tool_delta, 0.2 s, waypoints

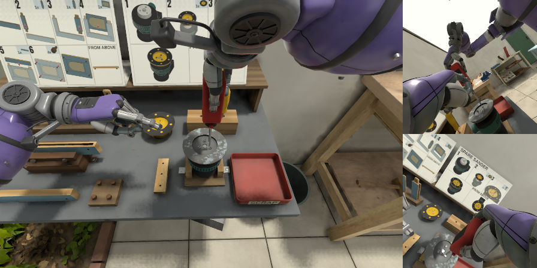R 24 236 292, -2 100 -1, -2 1 100, 36, tips 16 22 124, 23 72 125, 5 72 125, -12 64 121. L -140 324 269, 64 77 1, -77 64 -1, 0, tips 33 -78 94, 29 -110 121, 5 -40 64, -10 -38 59. Base. Head 0 50. Camera 561, 0 77 64, 100 0 0

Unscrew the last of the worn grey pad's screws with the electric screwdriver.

R496502508499499500485t505541483i498473490m500485495r500500500 L500500500501500500500t500500500i500500500m500500500r500500500 B500500500
